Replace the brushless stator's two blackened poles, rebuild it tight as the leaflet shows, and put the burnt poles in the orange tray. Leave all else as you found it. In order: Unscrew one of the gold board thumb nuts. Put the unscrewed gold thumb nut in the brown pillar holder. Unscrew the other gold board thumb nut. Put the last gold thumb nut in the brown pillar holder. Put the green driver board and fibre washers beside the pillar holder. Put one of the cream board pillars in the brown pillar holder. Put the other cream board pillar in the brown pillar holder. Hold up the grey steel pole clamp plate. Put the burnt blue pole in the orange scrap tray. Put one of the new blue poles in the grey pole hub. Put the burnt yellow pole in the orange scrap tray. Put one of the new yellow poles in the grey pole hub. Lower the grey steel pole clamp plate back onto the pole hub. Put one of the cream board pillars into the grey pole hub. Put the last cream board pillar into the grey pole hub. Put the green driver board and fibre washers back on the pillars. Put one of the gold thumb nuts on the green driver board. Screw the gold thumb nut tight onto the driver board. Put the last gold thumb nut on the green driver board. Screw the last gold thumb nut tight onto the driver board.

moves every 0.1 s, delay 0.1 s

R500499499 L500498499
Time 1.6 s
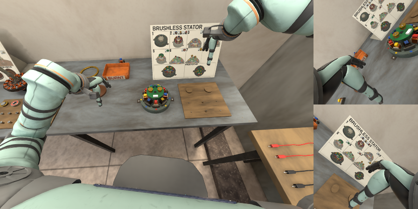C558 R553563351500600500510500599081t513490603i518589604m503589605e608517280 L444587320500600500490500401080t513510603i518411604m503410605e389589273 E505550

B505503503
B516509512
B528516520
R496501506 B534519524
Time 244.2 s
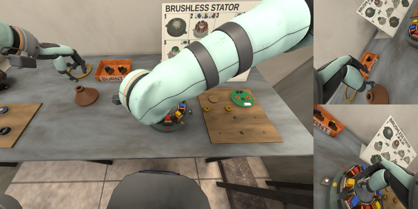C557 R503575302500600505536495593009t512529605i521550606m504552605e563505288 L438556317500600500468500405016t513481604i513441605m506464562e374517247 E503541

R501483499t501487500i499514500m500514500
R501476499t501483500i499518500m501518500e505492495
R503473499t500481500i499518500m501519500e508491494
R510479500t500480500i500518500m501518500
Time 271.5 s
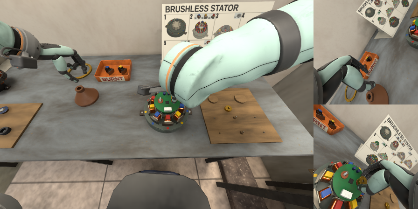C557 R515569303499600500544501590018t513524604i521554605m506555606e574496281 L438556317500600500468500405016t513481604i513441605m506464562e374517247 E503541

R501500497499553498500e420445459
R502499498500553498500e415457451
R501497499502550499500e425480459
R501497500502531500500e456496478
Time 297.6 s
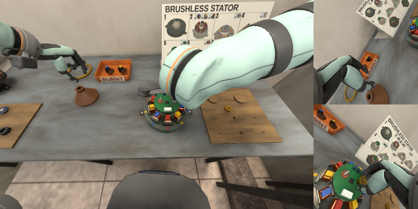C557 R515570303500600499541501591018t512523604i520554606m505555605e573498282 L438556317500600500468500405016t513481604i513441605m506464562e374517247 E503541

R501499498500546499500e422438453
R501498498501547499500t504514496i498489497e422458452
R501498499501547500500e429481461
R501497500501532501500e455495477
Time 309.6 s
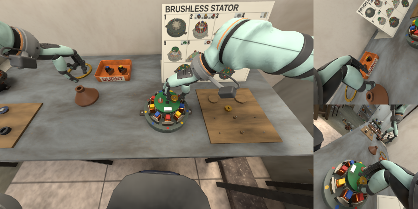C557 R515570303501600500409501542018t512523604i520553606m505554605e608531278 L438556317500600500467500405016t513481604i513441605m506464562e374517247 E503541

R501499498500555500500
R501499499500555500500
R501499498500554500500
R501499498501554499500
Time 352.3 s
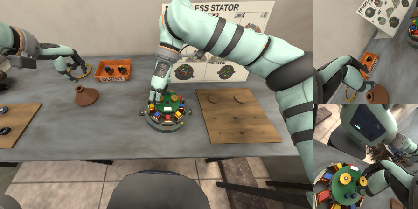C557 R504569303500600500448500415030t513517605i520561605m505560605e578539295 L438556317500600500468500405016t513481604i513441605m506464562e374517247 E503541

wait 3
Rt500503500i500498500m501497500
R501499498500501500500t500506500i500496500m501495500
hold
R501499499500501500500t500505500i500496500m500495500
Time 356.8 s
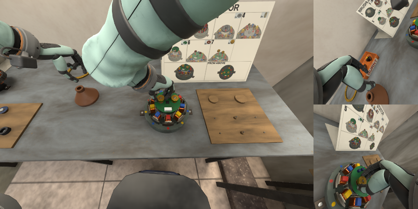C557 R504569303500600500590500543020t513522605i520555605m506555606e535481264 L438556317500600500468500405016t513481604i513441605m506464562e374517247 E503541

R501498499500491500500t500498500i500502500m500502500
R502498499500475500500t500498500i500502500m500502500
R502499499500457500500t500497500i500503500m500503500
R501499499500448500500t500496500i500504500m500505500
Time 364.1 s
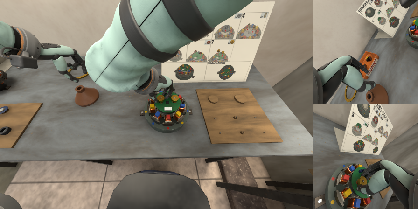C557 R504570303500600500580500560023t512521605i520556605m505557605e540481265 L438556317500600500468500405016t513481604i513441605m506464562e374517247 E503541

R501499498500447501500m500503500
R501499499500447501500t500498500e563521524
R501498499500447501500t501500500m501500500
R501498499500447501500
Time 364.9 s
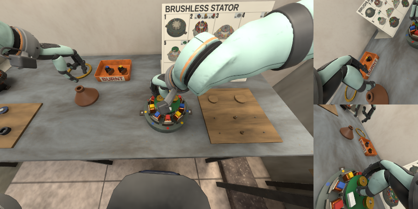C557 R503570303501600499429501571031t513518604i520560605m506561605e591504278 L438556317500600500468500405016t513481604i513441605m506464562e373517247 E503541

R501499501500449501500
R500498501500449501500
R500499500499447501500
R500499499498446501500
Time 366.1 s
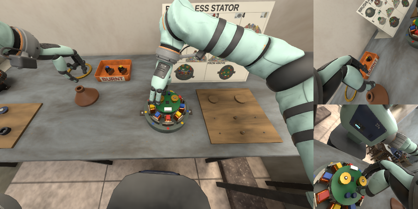C557 R503570303500600500447500415030t513518604i520560605m506561605e578539294 L438556317500600500468500405016t513481604i513441605m506464562e374517247 E503541

Rt500503500i500497500m500498500
Rt500505500i500495500m500495500
hold
R502498499500501500500t500504500i500495500m500495500
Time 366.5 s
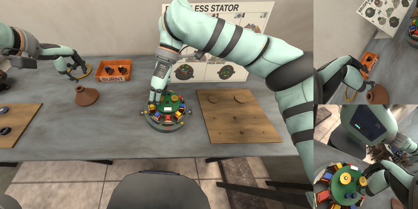C557 R503570303500600500447500415024t513521604i520557605m506558605e577539295 L438556317500600500468500405016t513481604i513441605m506464562e374517247 E503541

Rt500499500i500499500m500495500
R501499499500502500500t500502500i500498500m500499500
R501499499500503500500t501508498i500496499m499497499
R501499499500505501500t502515496i499493498m499495497
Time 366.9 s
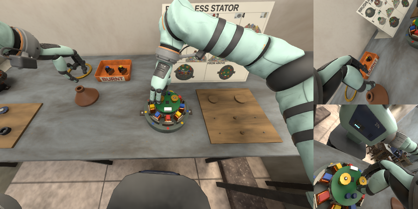C557 R503570303501600500445500416022t512522605i520556606m506556606e578539295 L438556317500600500468500405016t513481604i513441605m506464562e374517247 E503541

R501499499500511501500t501511497i499495498
R501499499500527500500t501512497i499493498m500494498
R501498499500544500500
R501498499500551500500t501513496
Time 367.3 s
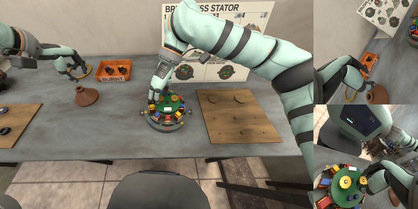C557 R503570303501600500422501437019t512524604i520555605m505555605e587539291 L438556317500600500468500405016t513481604i513441605m506464562e374517247 E503541

R501498499500552500500t502514496i499492498m500494498
R501498499501552501500t502516495m500493497
R501499499501552501500i498491497
R501498498500552501500
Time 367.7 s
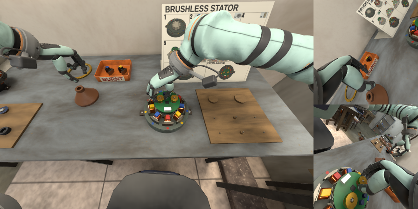C557 R503570303501600500401501512018t512524604i521555605m505555605e597530285 L438556317500600500467500405016t513481604i513441605m506464562e373517247 E503541

R501498498500552501500e493469496
R501498499500552500500
R500498499500553500500
R500498499501553500500
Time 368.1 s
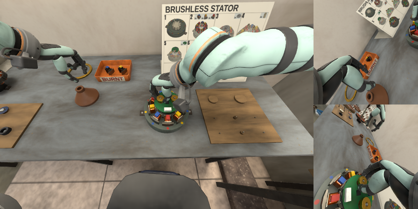C557 R503570303500600499439501579018t512524604i520555605m505555605e590515285 L438556317500600500468500405016t513481604i513441605m506464562e374517247 E503541

R501498499501553499500
R501498499500553499500t504516496
R501498499501553499500
R501498499501552498500
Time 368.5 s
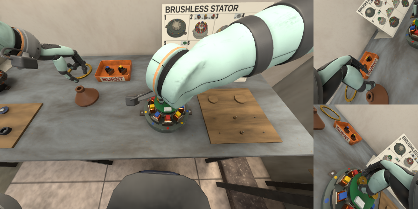C557 R503570303499600499505502600018t512524604i520555605m505555605e573501284 L438556317500600500468500405016t513481604i513441605m506464562e374517247 E503541

R501499499500552498500e439470477
R501499498500553498500e431467461
R501498498500549499500e431472454
R501497499501530500500e456488471
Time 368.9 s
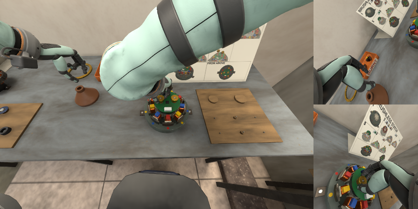C557 R504570303500600499575501566018t514524605i520555605m505554604e546485272 L438556317500600500468500405016t513481604i513441605m506464562e374517247 E503541

R501498500501510500500
hold
hold
Rt501512496i499493498m500495498
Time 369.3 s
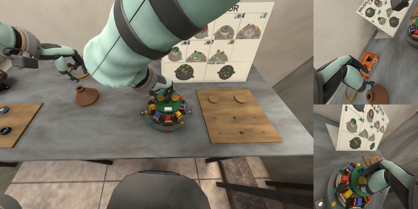C557 R504570303499600499590501543018t513524605i520555605m505554604e535482265 L439556317500600500467500405016t513481604i513441605m506464562e374517248 E503541

R501498499501498500500t501504499i500498500m500498500
R501498499501496500500t500499500i500501500m500501500
R501498499500492500500t500499500i500502500m500502500
R501499499500475500500t500499500i500502500m500502500
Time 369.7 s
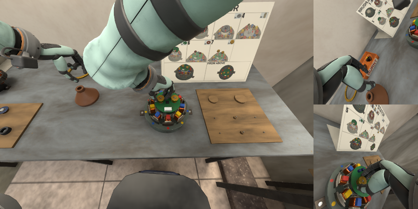C557 R504570303500600500588500547021t513522605i521556605m505555605e537481265 L438556317500600500468500405016t513481604i513441605m506464562e374517248 E503541

R501499499500456500500t500498500i500503500m500503500
R502498499500448500500t500496500i500504500m500504500
R502499498500447500500t500496500i500502500e557512522
R501499498500447501500i500501500m500501500
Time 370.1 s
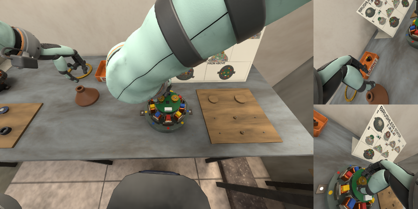C557 R504570303500600500542500591027t513519605i521559605m505559605e556482271 L438556317500600500467500405016t513481604i513441605m506464562e374517248 E503541

R501499499500447501500t500499500i500501500m500501500
R501499499500447500500
R501499499500447501500
R502498500500447501500
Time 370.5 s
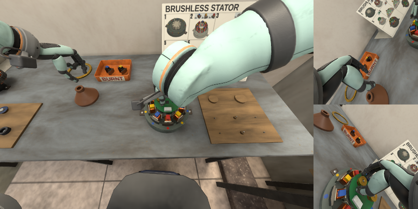C557 R503570303501600499463501593030t513518605i521560605m505560605e583496277 L438556317500600500468500405016t513481604i513441605m506464562e374517247 E503541

R502499500500447501500
R501499500500448501500
R501499500500449501500
R501499500499449501500
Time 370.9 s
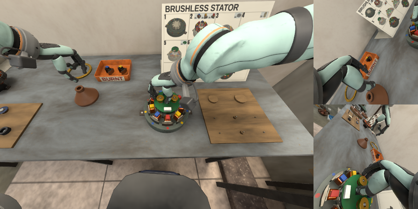C557 R503570303501600500411501546030t513518605i521561605m505561605e594507279 L438556317500600500468500405016t513481604i513441605m506464562e373517247 E503541

R500499500499447501500
R500499499499446501500
R500499498499447500500
R499498498499453500500e469516517
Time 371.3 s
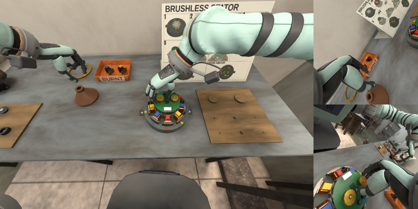C557 R504570303501600501409501460030t513518605i521561605m505561605e589527289 L438556317500600500468500405016t513481604i513441605m506464562e373517247 E503541

R499498498499459500500
R500498497499464500500e467536515
R501499498499479500500e477541511
hold
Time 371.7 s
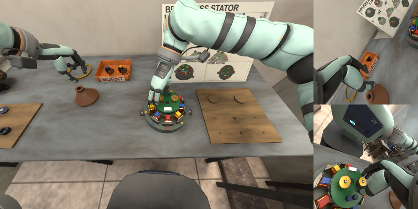C557 R503570303499600500446500416030t513518605i521561605m505561605e578539295 L438556317500600500468500405016t513481604i513441605m506464562e374517247 E503541

R501499499500499499500
hold
Rt499504499i499497500m500498500
Rt499507499i499495500m500496500
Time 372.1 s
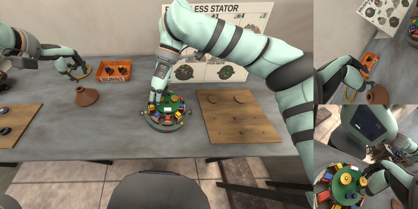C557 R503570303500600500448500415030t513518605i521561605m505561605e577539295 L438556317500600500468500405016t513481604i513441605m506464562e374517247 E503541

Rt500506500
R501499499500501500500t500504500i500495500m500496500
Rt500498500i500495500m500496500
R501499498500502500500i501500500m500496500
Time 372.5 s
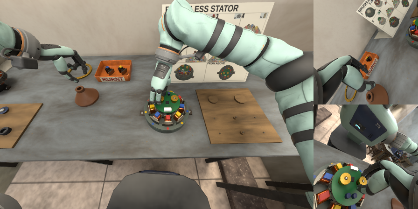C557 R503570303501600500447500415022t513522605i520556605m505557605e577539295 L438556317500600500468500405016t513481604i513441605m506464562e374517247 E503541

R501499499500503500500t500504499i500499499m500499500
R501499500500505501500t501512498i499497499m500498499
R501499499500511501500t501514497i499494498m500496498
R502499499500527500500t501512497
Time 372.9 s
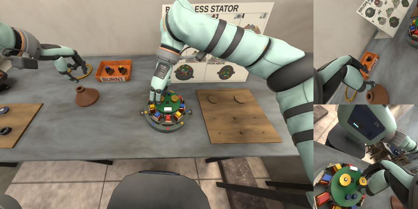C557 R503570303500600500441500419020t512523604i520555605m505555605e580540294 L438556317500600500468500405016t513481604i513441605m506464562e374517247 E503541

R501498499500544500500m500495498
R501498499501551500500t502512497i499493499m500494498
R501498499501552500500t502514496i499492498m499493497
R501498499500552501500t503515496i498491498
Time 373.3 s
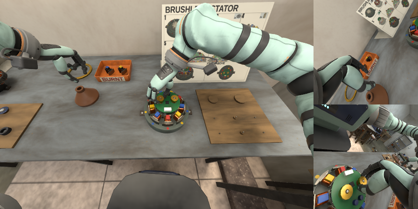C557 R503570303501600500407501463019t512523604i520555605m506555605e591539290 L438556317500600500467500405016t513481604i513441605m506464562e373517247 E503541

R501499499500552501500
R501499499500552501500
R501498499500553501500e494469496
R501498499500553500500
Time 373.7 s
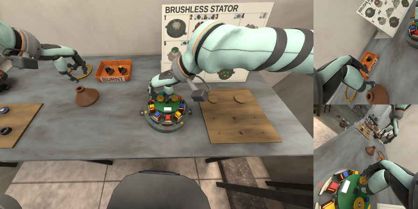C557 R503570303501600499413501549018t512524604i520555605m505555604e596523285 L438556317500600500467500405016t513481604i513441605m506464562e374517248 E503541

R501499499501553500500
R500499498501553500500
R500498498501553499500
R501498499501552499500
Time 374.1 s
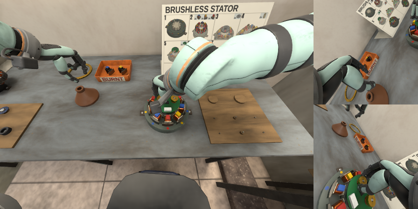C557 R503570303499600499475501597018t512524604i520555606m505555604e579506285 L438556317500600500468500405016t513481604i513441605m506464562e374517247 E503541

R501499499501553499500
R501499499500553499500
R501499498500553498500e440470477
R502499498500553498500e431466461
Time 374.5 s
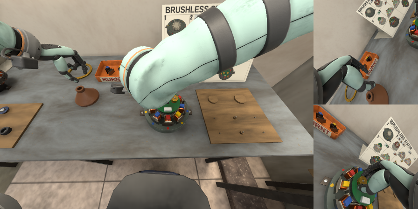C557 R503570303499600499552501585018t513524604i520555606m505555604e554490278 L438556317500600500468500405016t513481604i513441605m506464562e374517248 E503541

R501499498501549499500t501515496i499490497m500494499e430472453
R501497499502530500500e455488470
R501498499501510500500
R502499499500502500500
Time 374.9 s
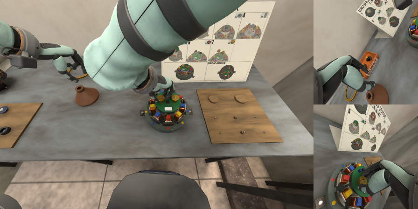C557 R504570303500600500590500544018t511524604i521555606m505555605e536482264 L439556317500600500468500405016t513481604i513441605m506464562e374517248 E503541

hold
Rt502512497i498494498m500495498
Rt501504499i499498499m500499499
R501499498500499500500t500499500i500501500m500501500
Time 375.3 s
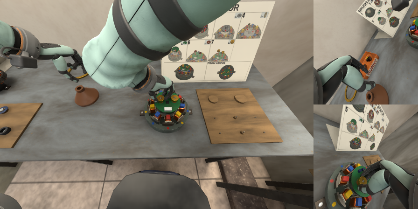C557 R504570303500600500590500543018t511523605i521554605m505555605e535482264 L438556317500600500468500405016t513481604i513441605m506464562e374517247 E503541

R501498498500497500500t500499500i500501500m500502500
R501498498500492500500t500498500i500502500m500502500
R501499499500475500500t500498500i500502500m500503500
R502499499500457500500t500495500i500505500m500505500
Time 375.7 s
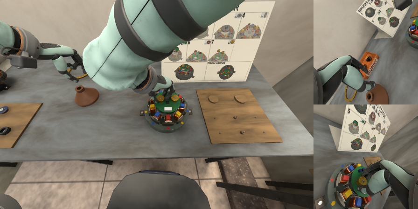C557 R503570303500600500585500553023t511522605i521557606m505557605e539481265 L438556317500600500468500405016t513481604i513441605m506464562e374517247 E503541

R502498499500450500500t501496500m500503500
R501498499500449501500i499503500
R501499499500448501500t501499500m501500500e561520524
R501499499500448501500t501500500
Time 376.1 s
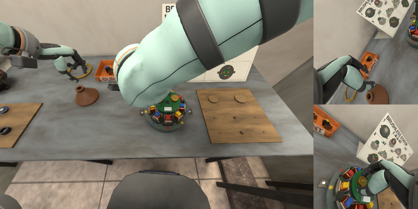C557 R503570303500600499524501597031t512518605i521561606m505561605e562484273 L438556317500600500467500405016t513481604i513441605m506464562e374517248 E503541

R501499499500449501500
R501499499500449501500
R502498500500449501500
R502499500500448501500
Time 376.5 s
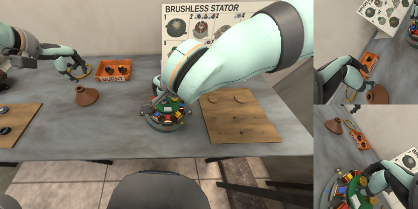C557 R503570303501600499448501586031t512518605i520561606m506561605e587499278 L438556317500600500468500405016t513481604i513441605m506464562e374517247 E503541

R501499500500448501500
R501499500500449501500
R501499501500449501500
R500499500499448501500
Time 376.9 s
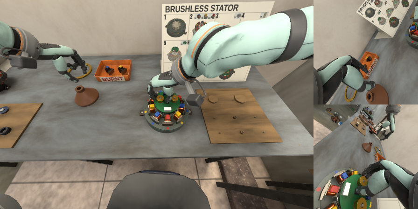C557 R504570303501600501403501524030t512518605i520561606m506561605e596515282 L438556317500600500468500405016t513481604i513441605m506464562e373517247 E503541

R500499499498448500500
R500499499498448500500
R500498498499448501500
R499498498499452501500
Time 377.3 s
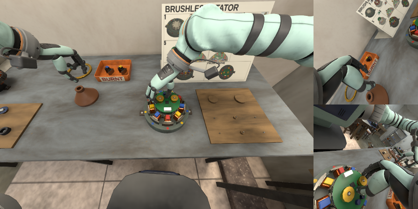C557 R504570303501600501410501456030t512518605i520561606m506561605e590526288 L438556317500600500468500405016t513481604i513441605m506464562e373517247 E503541

R499499499499470500500
hold
R501499498500498499500
R502498498
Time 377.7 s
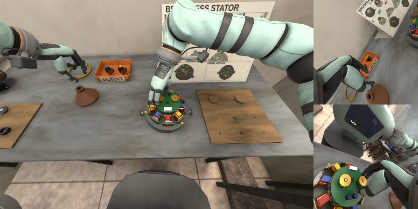C557 R503570303500600500440500420030t512518605i520561606m506561605e581530293 L438556317500600500468500405016t513481604i513441605m506464562e374517247 E503541

R501498499500500500500
R501499499
hold
Rt500506500i500494500m500495500
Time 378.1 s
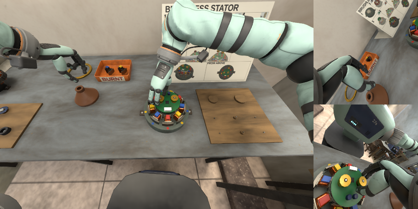C557 R503570303500600500440500420030t512518605i520561606m506561605e580530293 L438556317500600500467500405016t513481604i513441605m506464562e374517247 E503541

R501498498500501500500
Ri500494500m500495500
R501499499500501500500t501500500i500494500m500495500
R500499499500501500500i500498500m500497500
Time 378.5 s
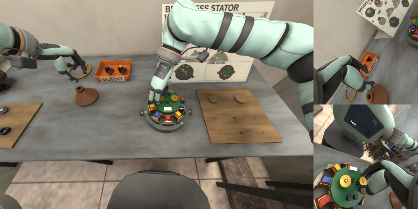C557 R503570303500600500439500421022t512521605i520556606m506556605e581530293 L438556317500600500468500405016t513481604i513441605m506464562e374517247 E503541

R501499499500502500500t501510497i499495498m499496498
R501499499500504500500t502520494i498492497m499493497
R501499499500507500500t502527490i498488495m499490495
R501498499500514500500t502525491i498489496
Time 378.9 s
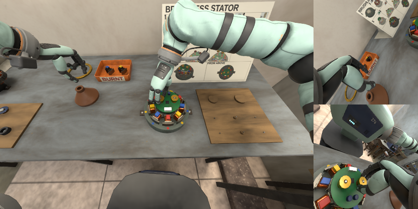C557 R503570303500600500436500423020t513522604i520554605m505555605e582530293 L438556317500600500468500405016t513481604i513441605m506464562e374517247 E503541

R500498499500525500500t501517495i499491497m500493497
R500498499501532501500i499492498
R501498499501534501500t503517495
R501498499500534500500t505517495
